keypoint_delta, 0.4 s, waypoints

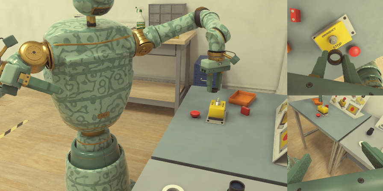R -252 245 653, 84 47 26, 45 -35 -82, 110. L 278 373 984, 1 100 -1, -91 0 -41, 31. Base. Camera 1345, -1 38 93, 100 2 0

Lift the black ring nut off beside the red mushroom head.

R500500500501500501501500501 L456557538507500517492500484 B500500500
